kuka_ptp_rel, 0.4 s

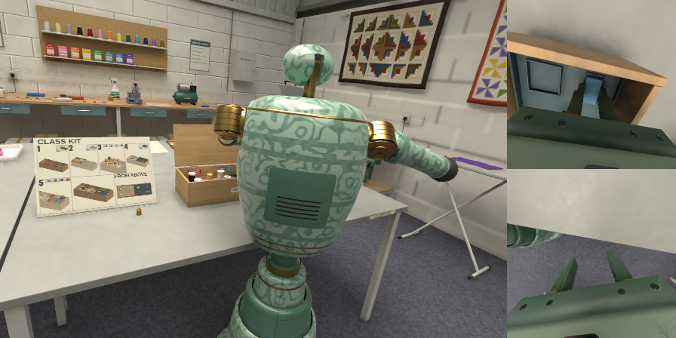R joints 45 67 -34 124 129 -135 37, 378 -343 992, 0 -1 -100, 87 -50 0, 55. L joints 75 16 -82 71 -142 103 -31, 539 83 870, 0 0 -100, -80 -59 0, 25. Torso joints 340. Base. Camera -860 78 1368, 95 7 -31, 11 -99 10

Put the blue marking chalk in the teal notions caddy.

R: PTP_REL {A1 -0.02, A2 0.03, A3 0.01, A4 0.05, A5 -0.01, A6 0.03, A7 0.01}
L: PTP_REL {A1 -0.01, A2 0.01, A3 -0.04, A4 0.18, A5 -0.04, A6 0.07, A7 0.13}
L: GRIP(39.8)
